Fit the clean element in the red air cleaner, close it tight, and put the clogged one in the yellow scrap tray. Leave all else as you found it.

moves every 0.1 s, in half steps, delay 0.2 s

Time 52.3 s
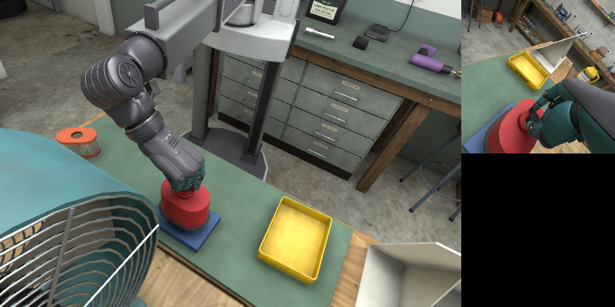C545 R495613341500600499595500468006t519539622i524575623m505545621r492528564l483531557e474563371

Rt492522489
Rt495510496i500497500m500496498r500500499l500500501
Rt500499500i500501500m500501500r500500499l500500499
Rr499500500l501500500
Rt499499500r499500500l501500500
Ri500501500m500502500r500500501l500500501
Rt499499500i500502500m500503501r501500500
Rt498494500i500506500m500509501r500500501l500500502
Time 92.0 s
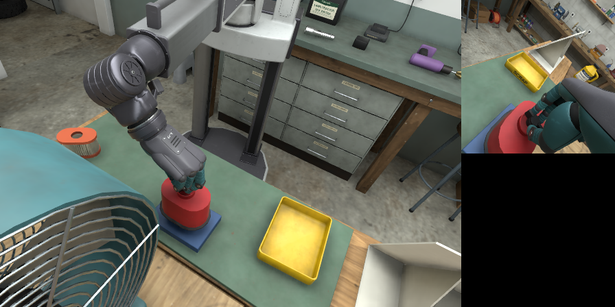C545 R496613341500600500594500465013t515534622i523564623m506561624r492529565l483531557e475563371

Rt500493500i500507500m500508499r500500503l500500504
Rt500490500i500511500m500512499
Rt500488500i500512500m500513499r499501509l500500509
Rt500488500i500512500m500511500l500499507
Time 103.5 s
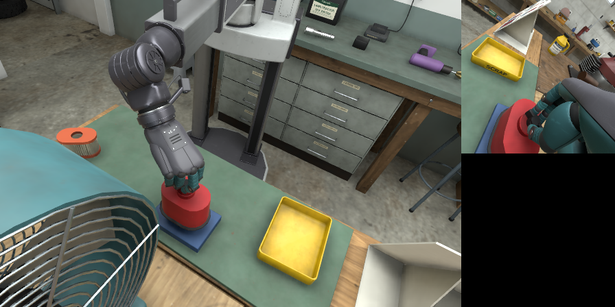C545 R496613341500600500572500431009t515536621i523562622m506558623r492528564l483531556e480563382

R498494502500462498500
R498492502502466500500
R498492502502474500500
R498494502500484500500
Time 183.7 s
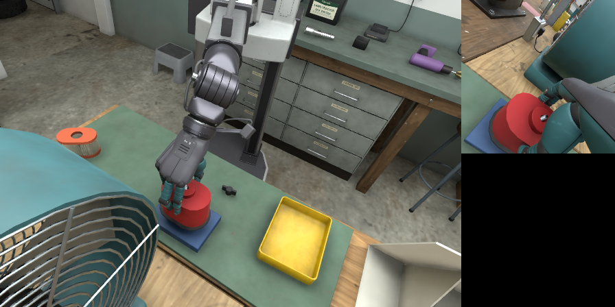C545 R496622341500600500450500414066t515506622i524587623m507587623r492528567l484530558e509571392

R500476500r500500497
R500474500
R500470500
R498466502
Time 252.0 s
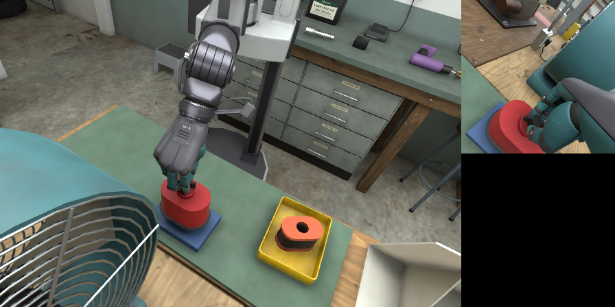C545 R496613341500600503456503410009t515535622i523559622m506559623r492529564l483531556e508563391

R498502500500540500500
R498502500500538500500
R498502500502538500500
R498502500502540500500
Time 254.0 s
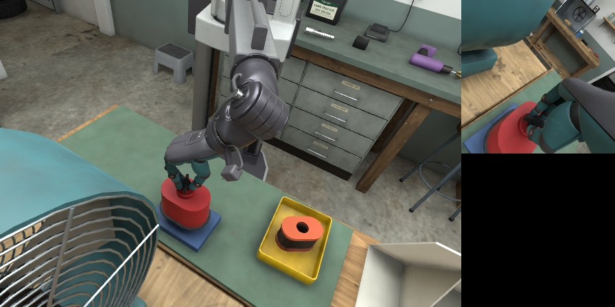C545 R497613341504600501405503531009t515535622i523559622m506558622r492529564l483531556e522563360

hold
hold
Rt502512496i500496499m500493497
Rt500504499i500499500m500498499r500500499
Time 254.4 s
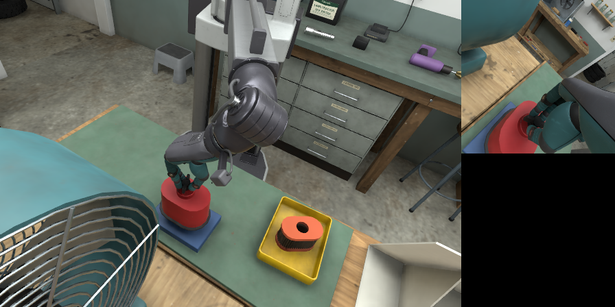C545 R497613341504600501408503538010t515534622i523559622m506559622r493529564l483531556e521563359

Rt500499500i500501500m500501500r500499500
R498502500r499500500
Ri500501500m500501500r500501500
Rt500500499i500501500m500501500r500501500
Rt500497500i500503500m500503500
Rt500492499i500508500m500509500r500500503l500499504
Rt500489500i500513501m500513500r499500507l500500504
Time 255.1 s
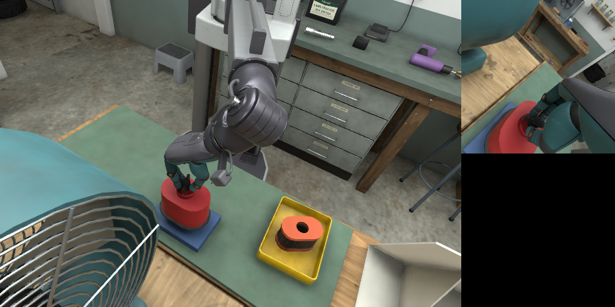C545 R497614341504600501408503538013t515532622i523561622m506560622r493529565l483531557e521563359

Rt500488500i500515501m500513501r499501506l500500509
Rt500489501i500515501m500512501r499500504l500500505
Rt500490500i500512500m500510500r499502507l499501505
Ri500507500m500507500r500500505l500501505
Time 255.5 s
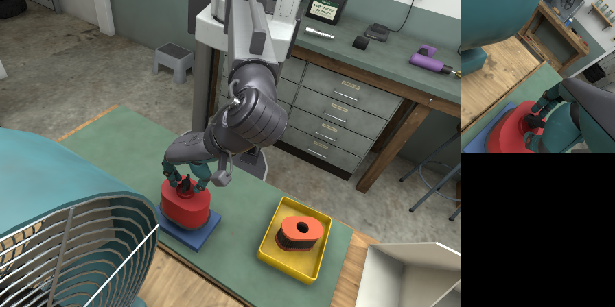C545 R497614341504600501408503538039t515521622i523575623m506574623r492530571l483531563e521563359

Ri500502500r500501503l500502504
R498498500500498500500i500499500r500501502l500501505
R498496502499488504500i500498500l500501502
R498496502499474506500l500500502
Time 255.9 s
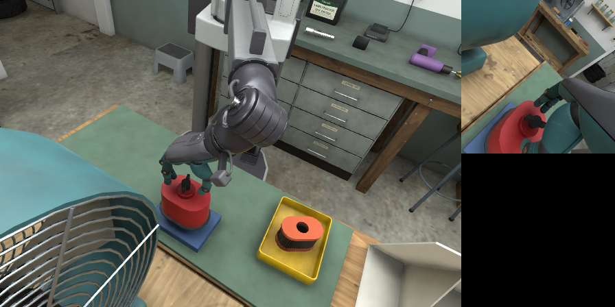C545 R497614341504600501407503538055t515513622i523584623m506582623r492531577l482532568e521563359

R498498502497454506500
R498498500498438502500l500500501
R498498500500430500500
R498498500500428500500
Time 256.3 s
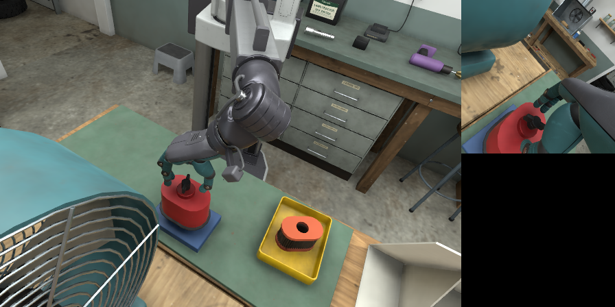C545 R496613341500600500401500514055t515513622i523583623m506583623r491532578l482532570e523563368

R498500502498428500500
R498500502498428500500
R498500502498428500500
R498500500498428500500
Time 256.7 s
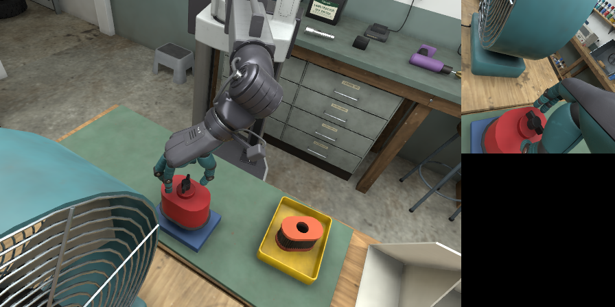C545 R497613341500600501407500463055t515513622i523583623m506583623r491532578l482532570e520563381

R496500499498428498500
R496500499498428498500
R498500500498428498500
R498500500498426498500
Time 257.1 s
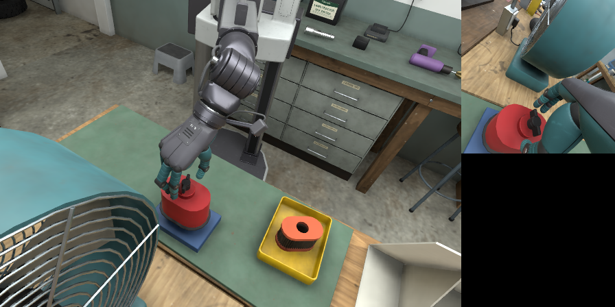C545 R496613341500600501438501422055t515513622i523582623m506583623r491532578l482532570e511563391

R496500499498426498500
R496500499498428498500
R498500500498428498500
R498500500498428498500
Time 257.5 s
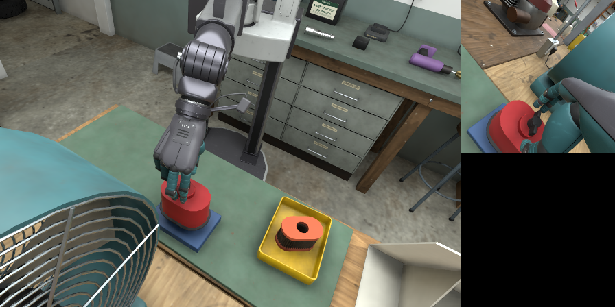C545 R497613341500600501485500401055t515513622i523582623m506583623r491532578l482532570e499563394

R496500499500428498500
R498500498500426498500
R498498498500426498500
R498498500500428498500
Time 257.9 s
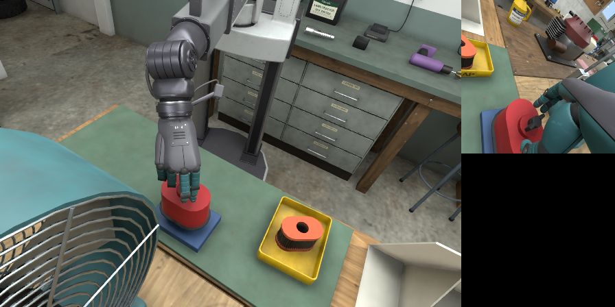C545 R496613341499600500536500407055t515513622i523582623m506583623r491532578l482532570e487563389

R498500500500428498500
R498500500502430498500
R496500499502442498500
R496500499503456496500
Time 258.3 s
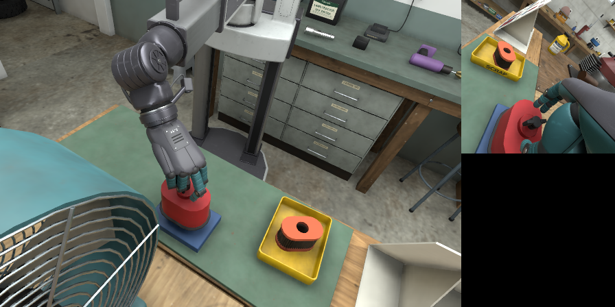C545 R497613341499600499574500432055t515513622i523582623m506583623r491532578l482532570e480563382

R498500500500470498500
R498500498500480498500
R498500500500488500500
hold
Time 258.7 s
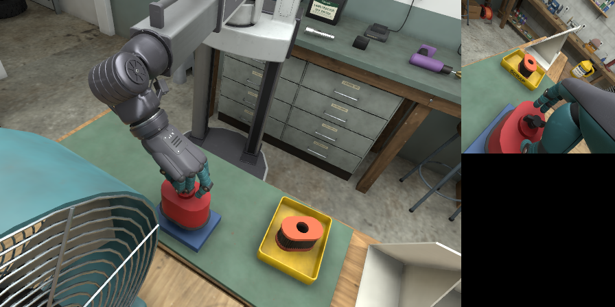C545 R496613341500600499593500462055t515513622i523582623m506583623r491532578l482532570e476564372

R498498500
hold
Rt500501500m500498500
Rt500504500i500497500m500495500
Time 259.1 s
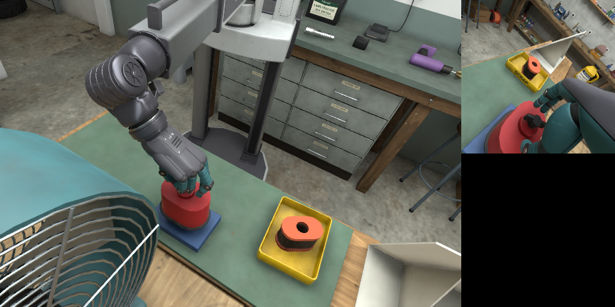C545 R496613341500600500594500466055t515513622i523582623m506583623r491532578l482532570e475563371

Rm500495500
Rt500504500m500495500
Ri500497500m500495500
Rm500495500
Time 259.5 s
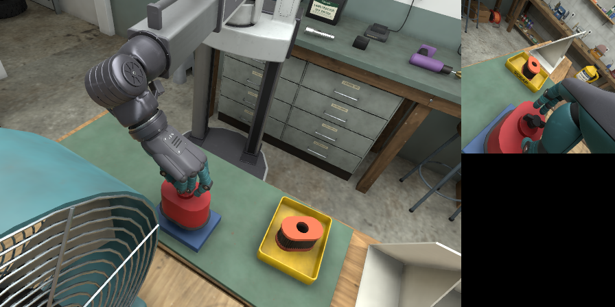C545 R496613341500600500594500466047t515516622i523580623m506578623r491532578l482532570e475563371

Rt500501500i500497500m500495500
Rt500502500i500496500m500495500
Rt500503500i500494500m500495500
Rt500504500i500493500m500495500
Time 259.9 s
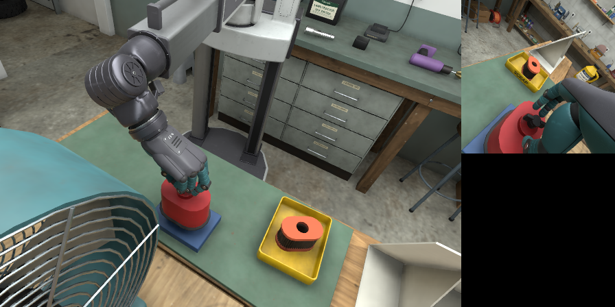C545 R496613341500600500594500466041t515518622i523577623m506571623r491532578l482532570e476563371

Rt500504500i500493500m500495500
Rt500504500i500493500m500495500
Rt500504500i500493500m500495500
Rt500504500i500493499m500495500
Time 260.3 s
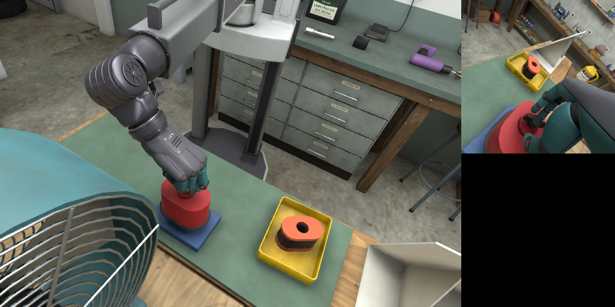C545 R496613341500600500594500466029t515522622i523568623m506565623r491532578l482532570e476563371

Rt500505500i500493499m500495500
Rt500505500m500495500
Rt500505500i500502500m500499500
Rt500505500
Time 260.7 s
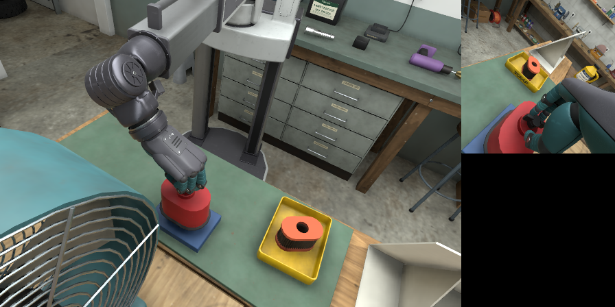C545 R496613341500600500594500466019t515527622i524561623m506561623r491532578l482532570e476563371

Rt500505500
Rt500505500
Rt500505500
Rt500505500
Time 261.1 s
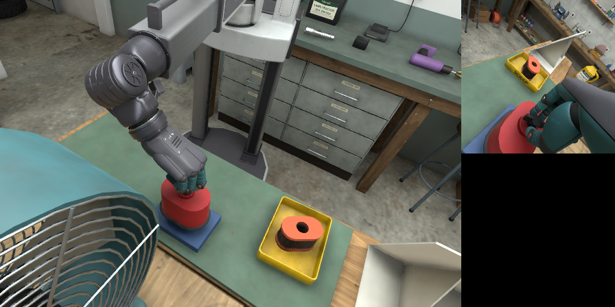C545 R496613341500600500594500466014t515533622i524564623m506561624r491532578l482532570e476563371

Rt500504498i500497499m500496498
Rt501509496i499494499m500493497r500499496l501500498
Rt501514494i499492498m500490496l502499496
Rr500499496
Rr500499496l502499496
Rr500499496l501499496
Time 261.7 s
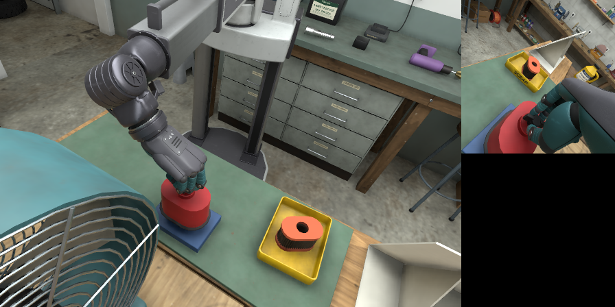C545 R496613341500600500594500466010t516535622i523561622m507559623r492531575l483531566e475564371

Ri499495499r500499496l501499496
Rr500499496l501499496
Rr500499496l501500497
R500500500500502498500
R500500500502508500500r500499496l500500498
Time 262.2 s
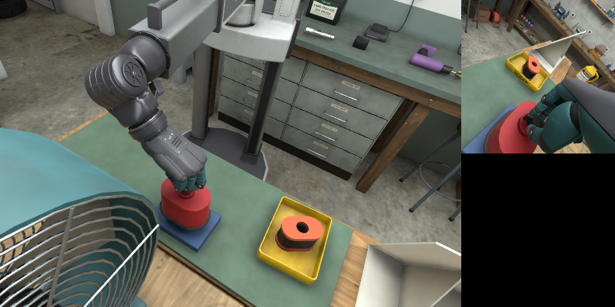C545 R496613341500600500594500466010t516535622i523561623m507559623r492529570l484530561e476563371

R500500502502516500500
R500500502500528500500r500500496l500501498
R498500500500536500500t502515494r500500496
R498500500500538500500t503517493i499494499m499490496
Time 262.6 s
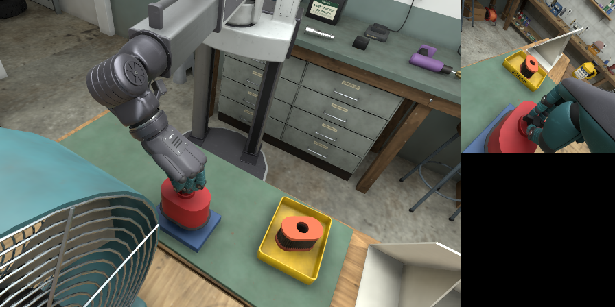C545 R496613341500600500591500458010t515535622i523560622m507559623r492528567l483530558e476564374

R498500500500540500500t503519492i499493498m499489495r500500497
R498500500498540500500t502514494i500496499m499492496
R498500500498540500500t502514495
R498500500500540500500
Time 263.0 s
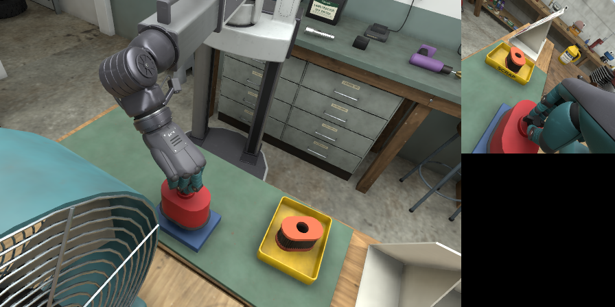C545 R496613341500600501575500434009t515535622i523560622m507559623r492528565l483531556e480564381

R498498500500540500500
R498498500500540500500
R500498500500540502500
R500498500500540502500
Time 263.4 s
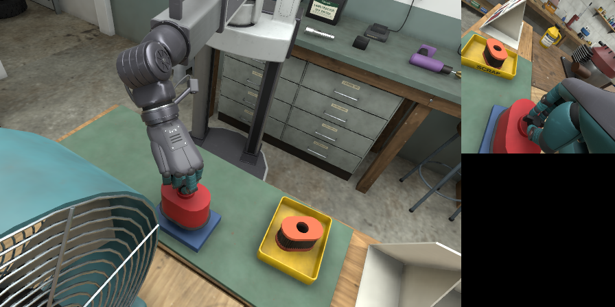C545 R496613341501600500553500416010t515535622i524560622m506560623r492529564l483531556e485564388

R498500500500538500500
R498500500500538500500t503516493i499495498m499490496
R500498500500540500500t503514495i499496499m499491497
R500500498500540500500
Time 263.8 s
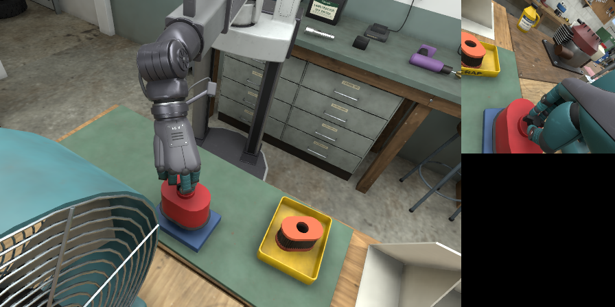C545 R496613342501600500528500404010t515535622i524560622m506560623r492529564l483531556e491564392

R498500498500540500500t503515494
R498500500500540502500t503517493i499494499m500491496
R498500500500540502500t503520491i499493498m500490495
R498500500500538500500t503520491
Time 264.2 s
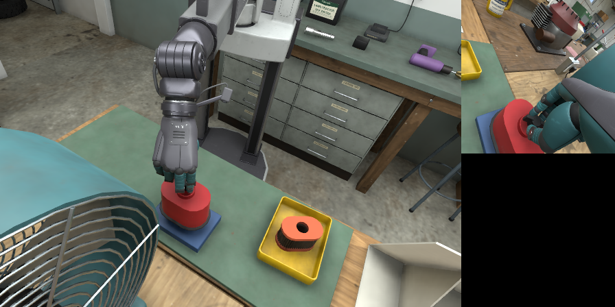C545 R496613341501600500499500400009t516535622i524560622m506559623r492529564l483531556e498564394

R500498498500538500500t502517493i498494499m499491496
R498498500500540500500t502519492i498494498m499490495
R498500500500540500500t503520491i498493498m499489495
R498500500502540500500
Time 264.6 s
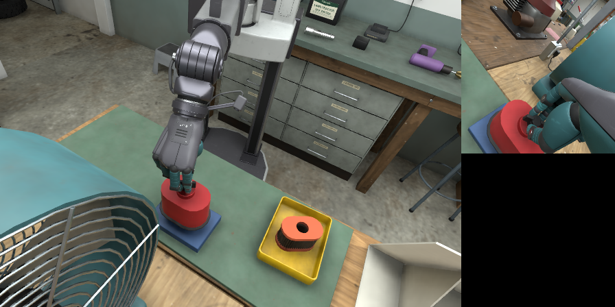C545 R496613342501600500471500404009t516535622i524560622m506559623r492529564l483531556e504564394

R498498498502540502500
R498498498502540502500t501514495i499496499m500493497
R498498500500540500500t502516494i499495499m500492497
R498498500500540500500t502518493i499494499m500491496
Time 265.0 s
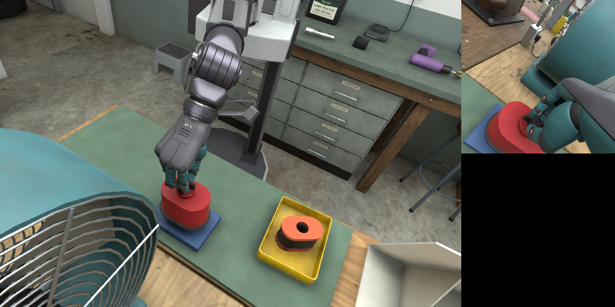C545 R497613342500600500444500417009t516535621i523560622m506559623r492529564l483531556e511564391

R498500500500540500500t502520491i499492498m499489495
R498500500502540500500
R498500500502538500500
R496498499500538500500t502516493i499494499m500491496
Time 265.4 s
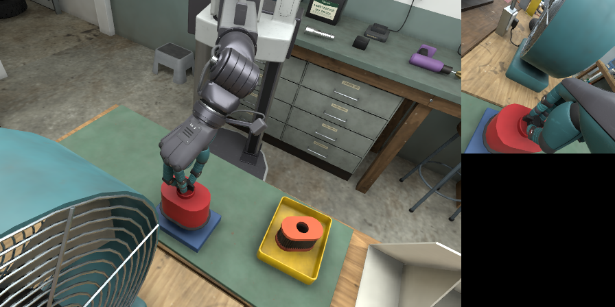C545 R497613342500600500423500436009t516535622i523560622m506559623r492529564l483531556e517564387

R496498499500540500500t502513495i499496499m500492497
R496500499502540500500
R498500500502540500500t502516493i499495499m499491496
R498498500500540500500t502519492i499494498
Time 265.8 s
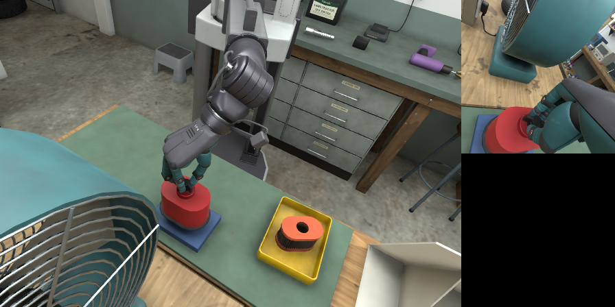C545 R497613342500600500408500461009t515535622i523560622m506559623r492529564l483531556e521564380

R498500500500540500500t502517493i499495499m500492496
R498498500500538500500t502514495i500496499m500493497
R496498499502538500500
R496498497502540498500t502516494i499495499m500491496
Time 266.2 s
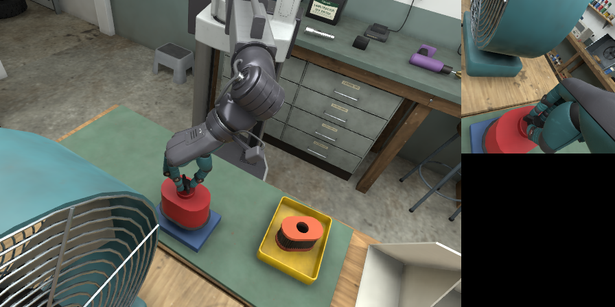C545 R497613341500600500401500489009t516535621i523560622m506559623r492529564l483531556e523564373

R498498498500540498500t502516494i499496499m500492496
R498500500500540500500t502518493i499495499m500491496
R498500498500538500500t503520491i499494498m499490495
R498498498502530500500t503521491m499489495
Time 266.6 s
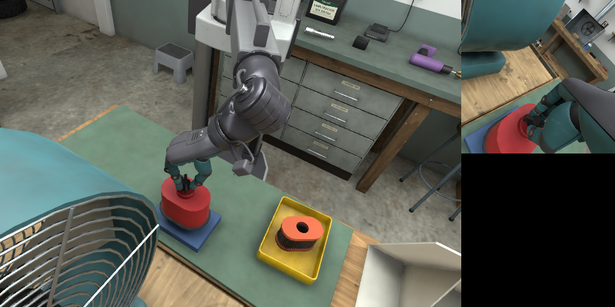C545 R497613341500600500402500517009t515535622i523559622m507559623r492529564l483531556e524564364

R496498497502522498500
R496498499500512498500t504520492
R496498499
R496498499500500500500
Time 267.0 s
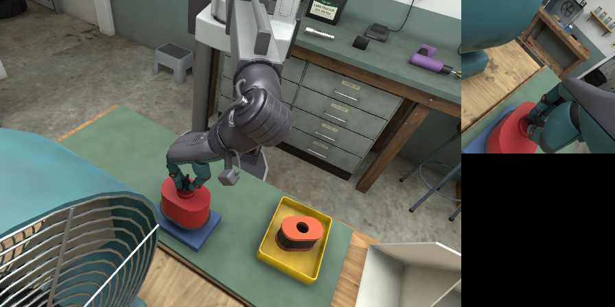C545 R497613341500600500407500537009t515535621i524559622m506560623r492529564l483531556e523563359

Rt503518493i499495499
Rt502514494m499492496
Rt501505499i500498500m500497499r500500499
Rt500499500i500500499m500501500r500500501l501500500
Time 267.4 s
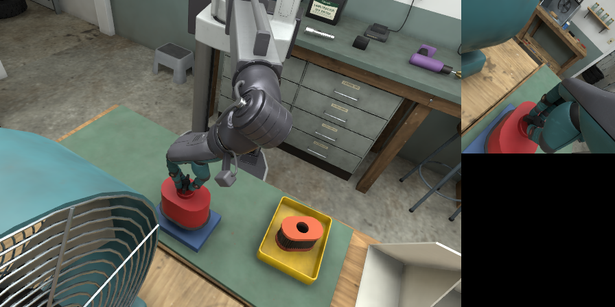C545 R497613341500600500407500538009t515535622i524560622m506560623r492529564l483531556e523564359

Ri500501500r499500500l500500499
Ri500502500m500501500r500500499l499500500
Rt501500499i500503500m500501500r500500499l500500501
Rt501498499i500504500m500503500l500500501
Rt501493499i500508500m500509499r500500503l501500504
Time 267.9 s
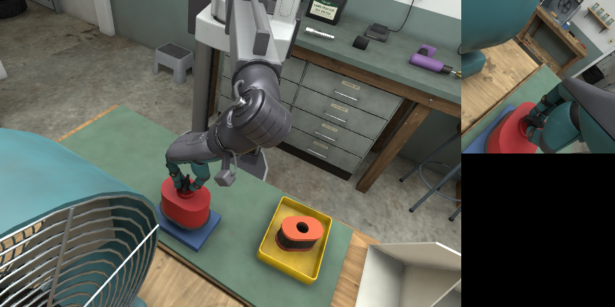C545 R497613341500600500407500538014t515533622i524562623m506561623r492528564l483531556e523563359

R498500500t500489500i500511500m500512499l500500505
Rt500488501i500514501m500512500r499501508l500500509
Rt500489500i500514500m500511500l500500505
Rt500489500i500513500m500510500l500501508
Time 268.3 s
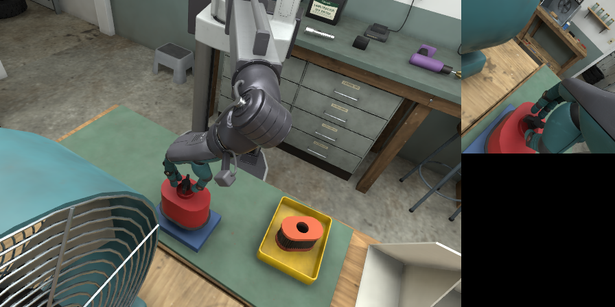C545 R497613341500600500407500538035t515523622i524573623m506573623r492529569l483531561e523563359

Ri500507500m500507500r500501503
Rr500501503l500501506
R498500500500498500500i500499500r500501503l500501502
R498500500500488500500i500498500r500501502l500501502
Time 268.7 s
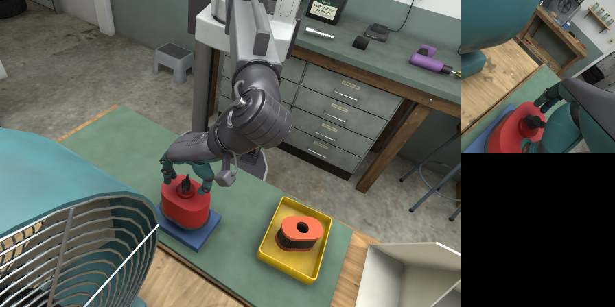C545 R497613341500600500407500538056t515513622i524585623m506582623r492530576l482531568e523563359

R498500500500476500500l500501502
R496498501500456500500i500499500
R498498502500438500500
R498498502498428500500
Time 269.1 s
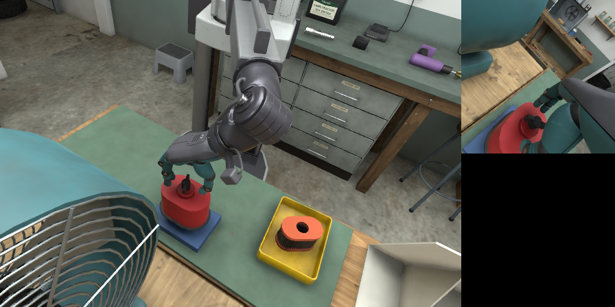C545 R496613341500600501402500521055t515512622i524583623m506583623r492531578l482532570e524563364

R500500502498428500500
R498500502498428500500
R498500500498428500500
R498500500498428500500
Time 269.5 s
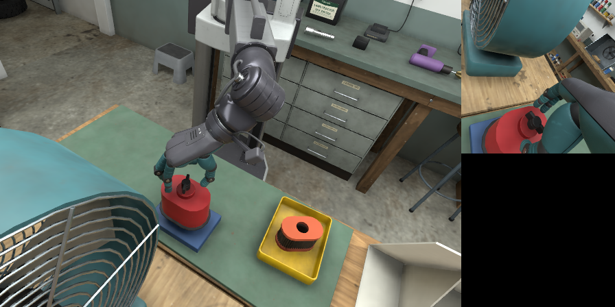C545 R497613341500600501405500470055t515512622i524583623m506583623r492531578l482532570e521563378

R498500502500428498500
R496500501500428498500
R496500501498428498500
R498500500498426500500
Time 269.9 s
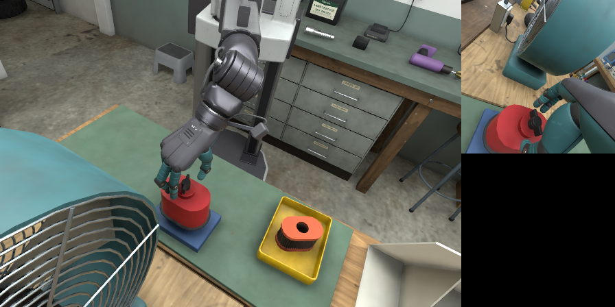C545 R497613341500600501433501426055t515512622i524583623m506583623r492531578l482532570e514563389

R498500500498426498500
R496498499498428498500
R496498499498428498500
R498498500498428498500
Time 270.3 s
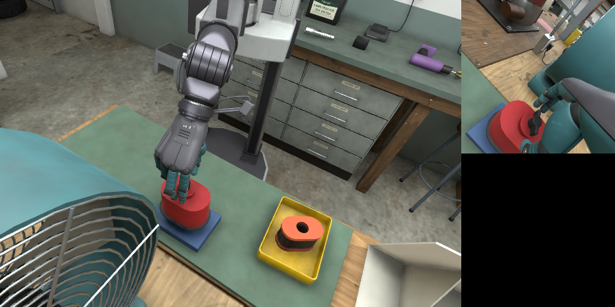C545 R497613341499600501479501402055t515512622i524583623m506583623r492531578l482532570e502563394

R498500500498428498500
R498500500500428498500
R498500500500426498500
R496500497501426496500
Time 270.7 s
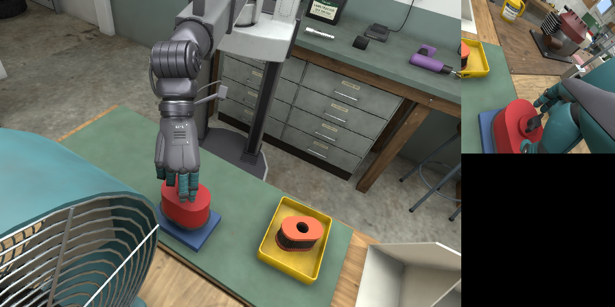C545 R497613341499600500530500405055t515512622i524583623m506583623r492531578l482532570e490563391

R496500497501428496500
R498500500500428498500
R498500500500430498500
R496500499502442498500
